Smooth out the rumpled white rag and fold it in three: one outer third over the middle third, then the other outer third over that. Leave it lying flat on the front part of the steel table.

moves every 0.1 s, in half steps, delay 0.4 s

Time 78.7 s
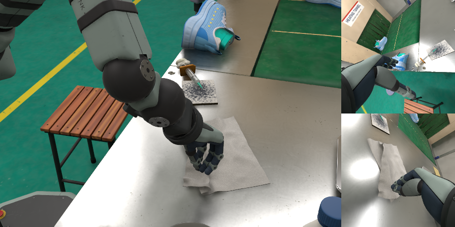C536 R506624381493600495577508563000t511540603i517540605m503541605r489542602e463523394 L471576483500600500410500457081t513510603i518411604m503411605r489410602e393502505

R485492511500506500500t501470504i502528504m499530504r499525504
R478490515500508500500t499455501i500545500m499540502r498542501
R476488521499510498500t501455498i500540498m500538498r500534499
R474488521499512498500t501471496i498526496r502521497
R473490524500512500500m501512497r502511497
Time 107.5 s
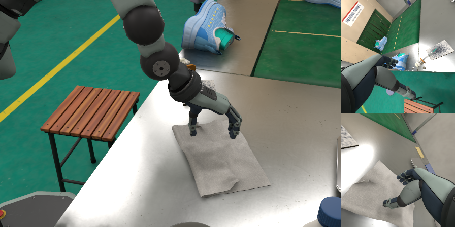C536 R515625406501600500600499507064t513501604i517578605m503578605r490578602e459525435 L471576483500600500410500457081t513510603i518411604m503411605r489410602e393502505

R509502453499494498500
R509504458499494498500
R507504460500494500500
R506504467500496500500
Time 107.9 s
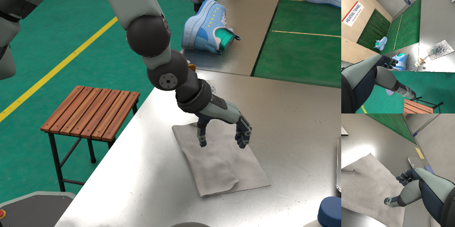C536 R519624396501600500599499514059t512504604i517575605m503576605r490576602e464524423 L471576483500600500410500457081t513510603i518411604m503411605r489410602e393502505

R504504477500496500500
R500502489
hold
hold
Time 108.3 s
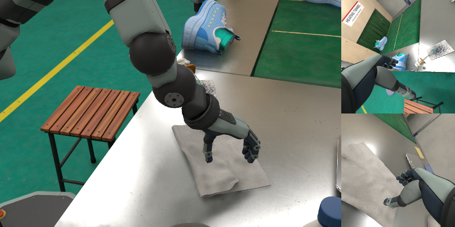C536 R521625387501600500598499518059t512503604i517575605m503575605r490576602e467526414 L471576483500600500410500457081t513510603i518411604m503411605r489410602e393502505

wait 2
R497502499502496499500
R497506499502492499500
R497512497500490500500
R496514495500488500500e512520487
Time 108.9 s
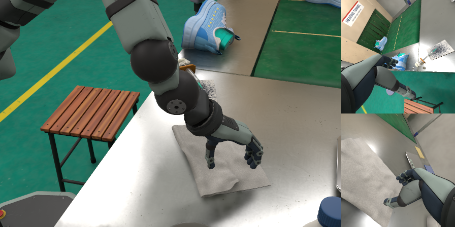C536 R521625385501600500598499519059t512503604i517575605m503575605r490576602e468528410 L471576483500600500410500457081t513510603i518411604m503411605r489410602e393502505

R498512494500488500500
R498510494500492500500
R497504497499496498500
hold
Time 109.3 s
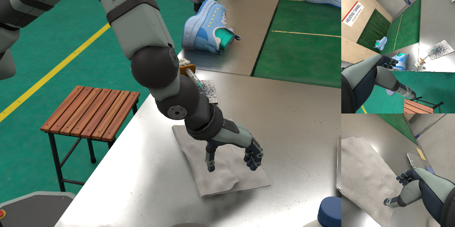C536 R521627384501600500597499524059t512503604i517575605m503575605r490576602e469529408 L471576483500600500410500457081t513510603i518411604m503411605r489410602e393502505

hold
hold
R498498501
R498500501
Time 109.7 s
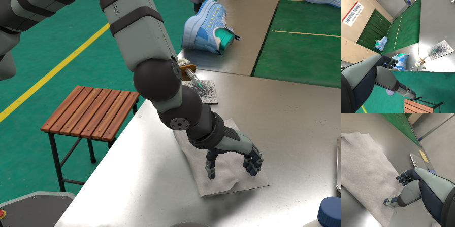C536 R521630383501600500595499530059t512503604i517575605m503575605r490576602e471532405 L471576483500600500410500457081t513510603i518411604m503411605r489410602e393503505

R498504501
R498506501
R498506501
R498504501
R498504501
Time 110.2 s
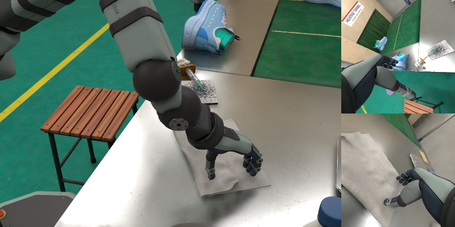C536 R521630383501600500595499530059t512503604i517575605m503575605r490576602e471532405 L471576483500600500410500457081t513510603i518411604m503411605r489410602e393503505

R497504499
R497504499
R498498501
hold
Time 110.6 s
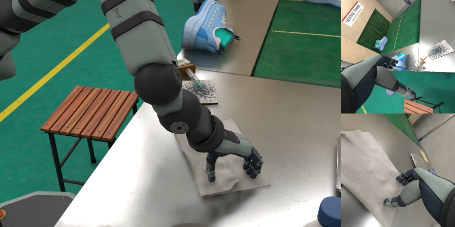C536 R521631383501600500595499530059t512503604i517575605m503575605r490576602e471533405 L471576483500600500410500457081t513510603i518411604m503411605r489410602e393503505

hold
hold
hold
hold
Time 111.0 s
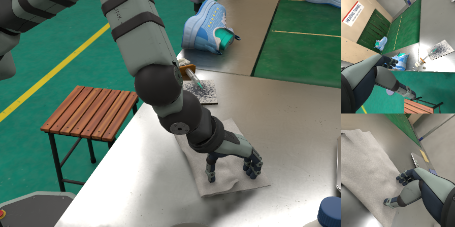C536 R521632383501600500595499530059t513503604i517575605m503575605r490576602e472533405 L471576483500600500410500457081t513510603i518411604m503411605r489410602e393502505

hold
hold
R496500500
R496502500
hold
R498502501
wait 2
R496502500t500498500i500502500m500502500r500502500
R491502499t500494500i500506500m500506500r500506500
R488502496t500489500i500509500m500509500r500509500
